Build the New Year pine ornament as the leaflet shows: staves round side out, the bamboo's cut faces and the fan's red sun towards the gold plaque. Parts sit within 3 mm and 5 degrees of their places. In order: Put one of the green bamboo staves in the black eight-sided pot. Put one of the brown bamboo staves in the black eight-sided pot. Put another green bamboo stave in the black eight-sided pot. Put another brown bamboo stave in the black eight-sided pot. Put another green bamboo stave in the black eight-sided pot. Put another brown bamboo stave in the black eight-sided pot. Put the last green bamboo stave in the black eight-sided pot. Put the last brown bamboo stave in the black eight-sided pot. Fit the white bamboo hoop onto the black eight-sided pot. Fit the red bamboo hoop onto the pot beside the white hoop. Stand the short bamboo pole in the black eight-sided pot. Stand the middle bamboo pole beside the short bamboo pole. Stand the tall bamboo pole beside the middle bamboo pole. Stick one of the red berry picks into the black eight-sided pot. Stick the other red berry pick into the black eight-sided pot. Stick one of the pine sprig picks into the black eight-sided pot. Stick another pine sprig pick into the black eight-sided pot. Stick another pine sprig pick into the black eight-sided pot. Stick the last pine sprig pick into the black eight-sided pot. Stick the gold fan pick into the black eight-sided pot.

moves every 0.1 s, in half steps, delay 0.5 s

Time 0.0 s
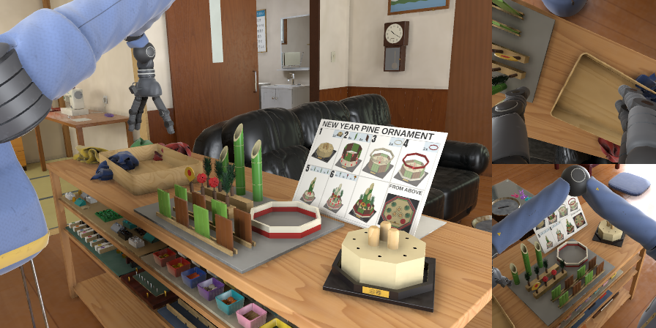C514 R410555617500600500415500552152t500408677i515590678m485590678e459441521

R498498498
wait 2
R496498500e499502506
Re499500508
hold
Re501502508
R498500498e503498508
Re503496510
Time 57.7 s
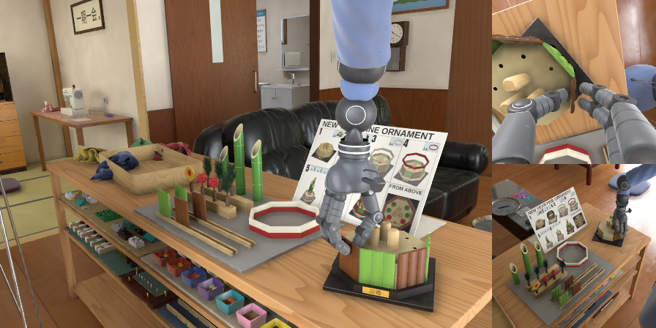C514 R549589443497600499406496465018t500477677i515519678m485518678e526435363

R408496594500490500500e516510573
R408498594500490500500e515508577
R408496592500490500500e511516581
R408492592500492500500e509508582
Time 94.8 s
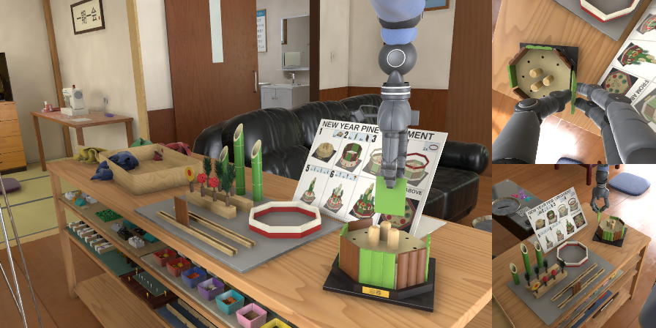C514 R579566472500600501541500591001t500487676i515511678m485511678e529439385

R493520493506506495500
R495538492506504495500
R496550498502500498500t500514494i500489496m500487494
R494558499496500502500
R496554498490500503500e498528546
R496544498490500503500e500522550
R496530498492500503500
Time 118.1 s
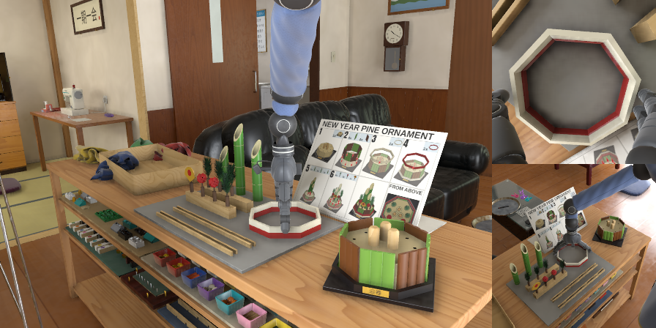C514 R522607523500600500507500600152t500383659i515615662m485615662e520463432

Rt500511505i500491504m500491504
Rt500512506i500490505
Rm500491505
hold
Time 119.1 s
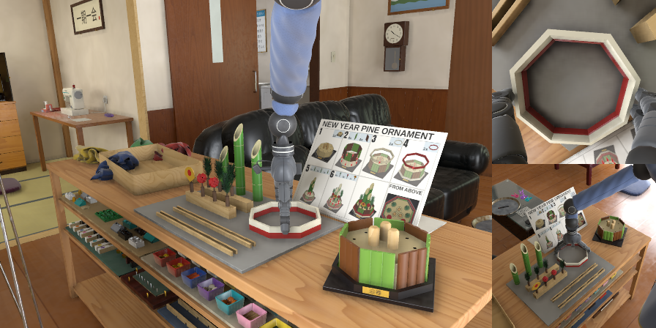C514 R522607523500600500507500600152t500391665i515609666m485609666e520463432

R542414434500488502500e525442423
R558446407498484500500e522456406
R567470396498482500500e516470404
R569484392498482502500e509478401
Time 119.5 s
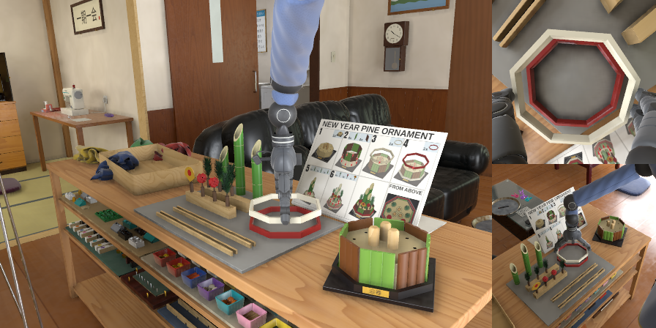C514 R522595522500600500506500600152t500391665i515609666m485609666e524455427

R569484392500482502500e508472405
R569486390500482500500
R569484390498482500500
R569484390498482500500
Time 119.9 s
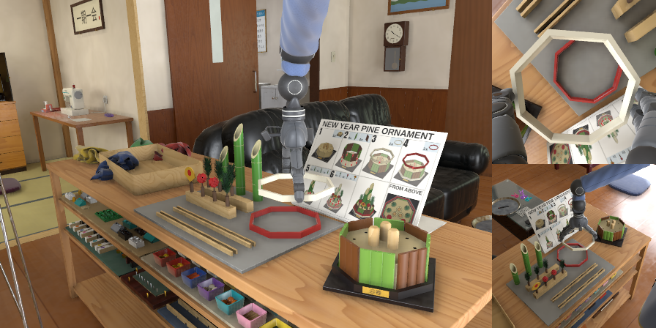C514 R532580507501600500497500600152t500391665i515609666m485609666e528444409

R569486392498482500500e493480420
R567490392500482500500e491480424
R565498398500484498500e490490433
R549524417498488498500e490508455
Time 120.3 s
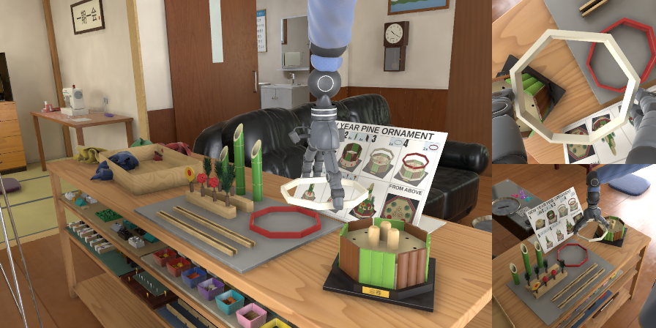C514 R547578484500600500483500599152t500391665i515609666m485609666e529439389

R533546445498492498500e495522486
R516548473e499524506
R503538490500498498500
R498516500
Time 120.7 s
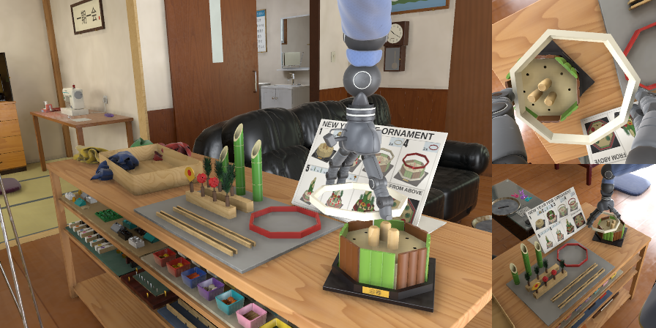C514 R562576461499600500470500595152t500391665i515609666m485609666e528435373

R496502500
R496496500
R496498500500500500500
hold
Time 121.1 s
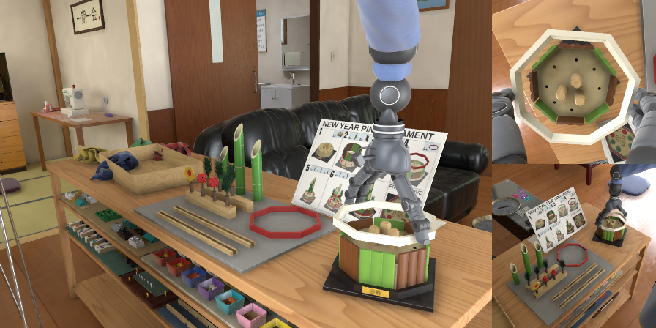C514 R569585451500600500465500594152t500391665i515609666m485609666e527438372

hold
hold
hold
hold
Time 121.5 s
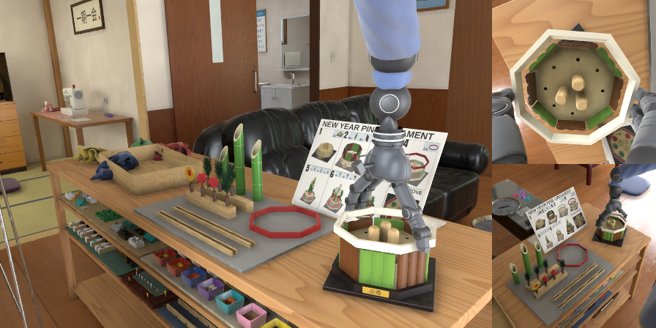C514 R569587451500600500465500594152t500391665i515609666m485609666e527439372

hold
R496504500
R496512500500500498500
R496516500
R496516498
R496522498
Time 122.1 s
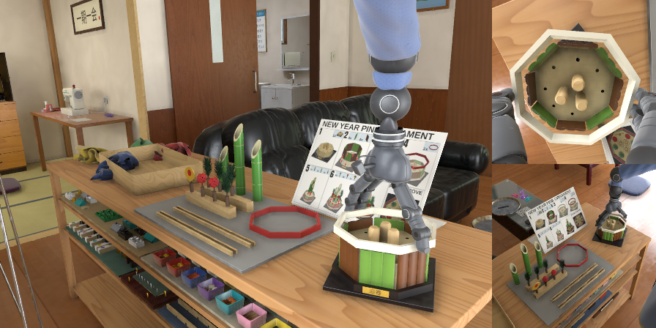C514 R569587451500600500465500594152t500391665i515609666m485609666e527439372

R496528498
R498528500
R498520500
R496510500
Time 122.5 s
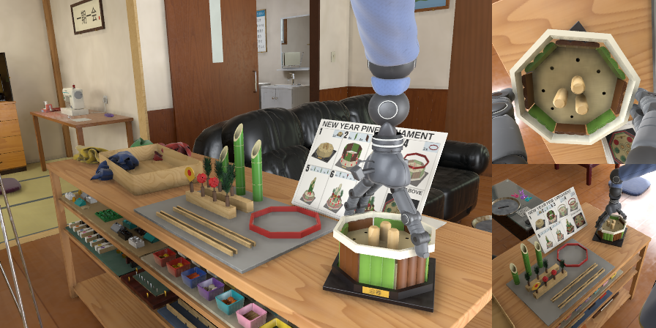C514 R569591451501600500465501594152t500391665i515609666m485609666e527441373

R496502500
hold
hold
hold
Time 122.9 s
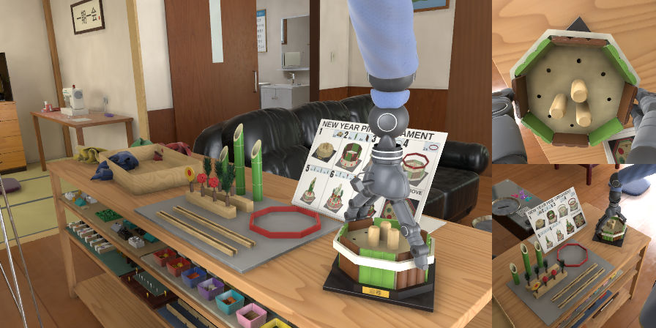C514 R569596451500600500465500594152t500391665i515609666m485609666e527444374

Rt500508505i500492505m500493504
Rt500503502i500497502m500498502
Rt500499499i500501499m500501499
Rt500498498i500502498m500502498
Rt500497497i500504497m500504497
Rt500494495i500507496m500507496
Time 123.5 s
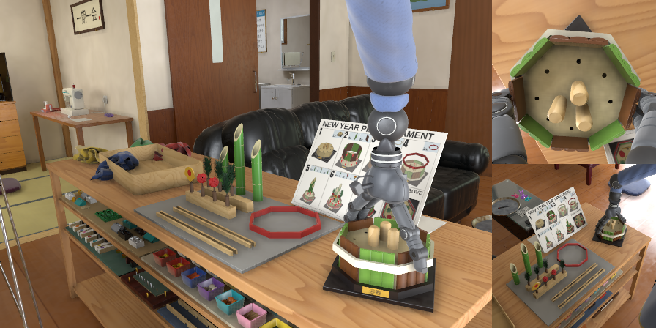C514 R569597451501600500465500594152t500391665i515609666m485609666e527445375

Rt500495495
hold
Rt500498498i500501499
hold
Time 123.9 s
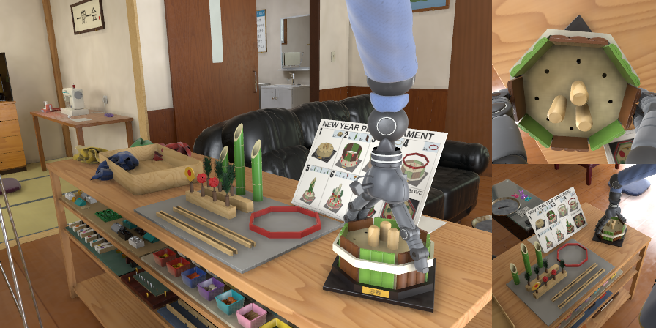C514 R569597451501600500465500594152t500390664i515610665m485610666e527445375

hold
R498474500
R498446500e503470488
R496416502
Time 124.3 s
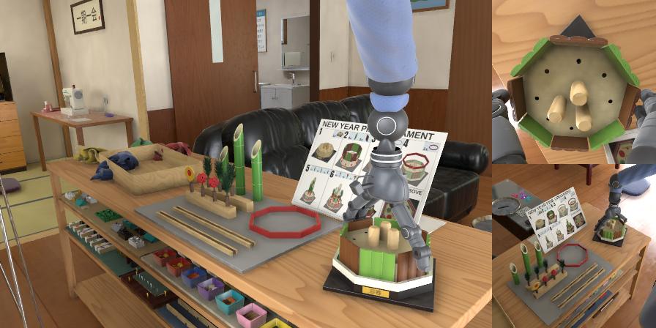C514 R569597451501600500465500594152t500384659i515616662m485616662e527445375

R491402509500496500500
R473412536500482500500
R452438570498468502500
R438478596498458502500e512492565
R431512606498454500500e514506589
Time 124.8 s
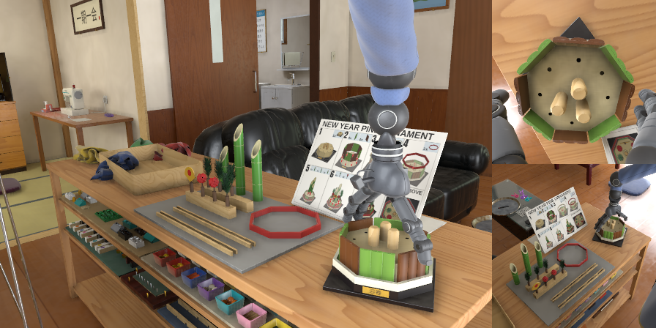C514 R569592451501600500465500594152t500383658i515616661m485616662e527442373

R429530607498452500500e510514595
R427532605500452500500
R429528607500452502500
R427532605500452502500
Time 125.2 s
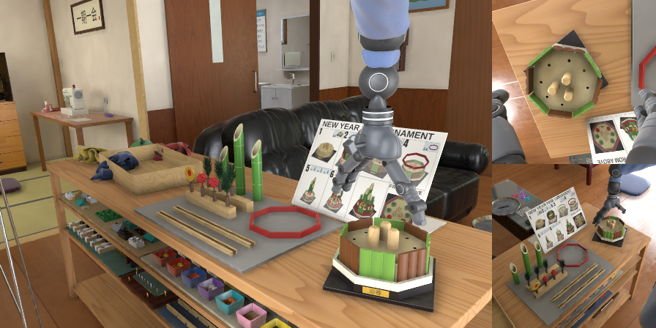C514 R562575461501600500450500587152t500383658i515616661m485616662e528433376

R427530607500452500500e493522601
R431530604502452500500e491516601
R429530607502452500500e485518606
R432532600500456500500e480524598
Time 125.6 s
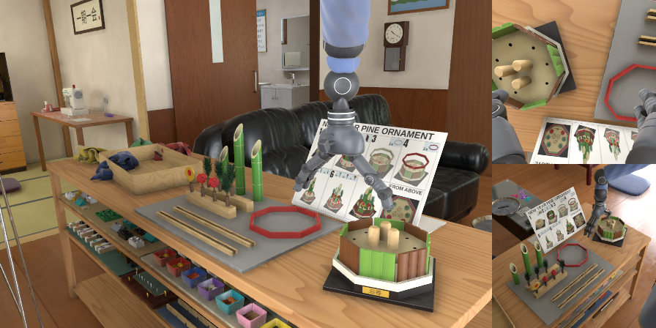C514 R550580480501600500426501568152t500383658i515616661m485616662e530435391

R443532585500462500500e478524590
R453542562500470500500e480530566
R473538536502484500500e485528539
R487530515502494500500
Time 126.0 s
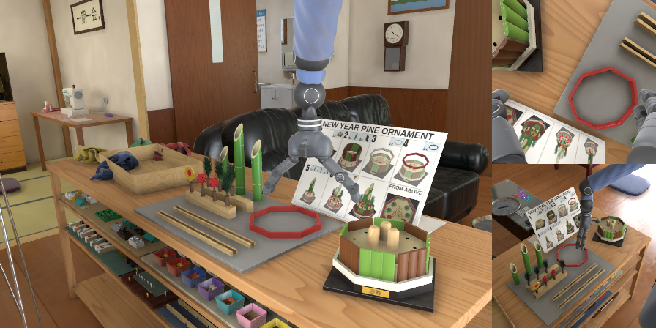C514 R535587503500600500407500537152t500383658i515616661m485616662e528439414

R496516502
hold
R498498500
hold
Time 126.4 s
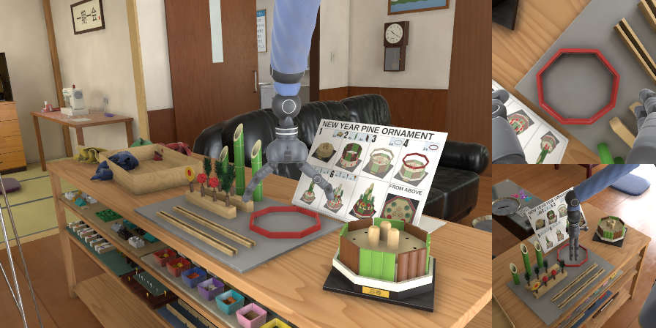C514 R522597522500600499400500508152t500383658i515616661m485616662e523446436

hold
hold
hold
hold
